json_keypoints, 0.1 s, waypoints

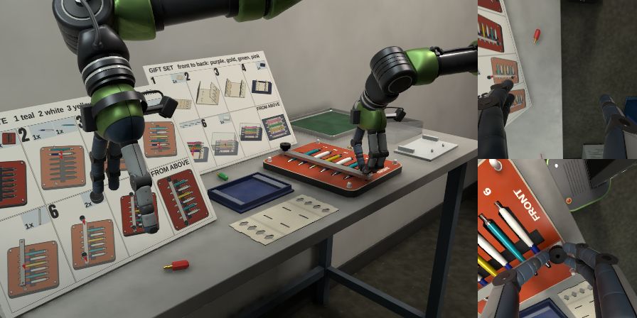R 333 219 59, -4 2 -100, -95 31 5, 18, tips 0 -19 145, 12 16 146, -12 16 146. L 224 843 186, -1 0 -100, -100 2 1, 126, tips 0 75 145, 12 -74 147, -12 -74 147. Base. Camera -320 1050 449, 76 -55 -34, -58 -81 -1
{"right": {"points": [338.1, 216.7, 179.3, 351.1, 213.4, 58.6, 314.7, 225.5, 60.4], "thumb": [0.0, -19.3, 144.9], "index": [11.5, 16.4, 145.9], "middle": [-11.5, 15.9, 146.2]}, "left": {"points": [224.4, 843.6, 306.2, 150.7, 844.6, 186.6, 296.8, 842.4, 185.8], "thumb": [0.0, 75.2, 145.4], "index": [11.5, -74.1, 146.5], "middle": [-11.5, -74.1, 146.5]}, "base": [0.0, 0.0, 0.000]}

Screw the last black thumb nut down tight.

{"right": {"points": [332.4, 212.2, 179.2, 334.0, 206.3, 58.8, 327.8, 228.7, 59.9], "thumb": [0.0, -12.5, 142.9], "index": [11.5, 12.7, 144.9], "middle": [-11.5, 11.4, 144.7]}, "left": {"points": [223.2, 843.5, 306.9, 149.9, 844.8, 187.1, 296.0, 841.8, 186.8]}, "base": [0.5, -0.3, 0.000]}
